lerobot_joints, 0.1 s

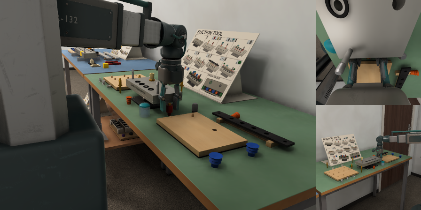R joints 61 83 63 63 0 -83 -63, 335 -507 833, 0 0 -100, 3 -100 0, 35. Torso joints 638. Base. Camera -391 -135 1109, 86 -39 -32, -41 -91 2
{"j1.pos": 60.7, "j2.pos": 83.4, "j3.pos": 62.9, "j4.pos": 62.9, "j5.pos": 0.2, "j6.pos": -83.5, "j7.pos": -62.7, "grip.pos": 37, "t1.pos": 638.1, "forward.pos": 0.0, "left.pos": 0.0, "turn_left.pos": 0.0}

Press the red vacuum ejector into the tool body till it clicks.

{"j1.pos": 60.7, "j2.pos": 83.4, "j3.pos": 62.8, "j4.pos": 62.8, "j5.pos": 0.2, "j6.pos": -83.5, "j7.pos": -62.7, "grip.pos": 11, "t1.pos": 638.2, "forward.pos": 0.0, "left.pos": 0.0, "turn_left.pos": 0.0}
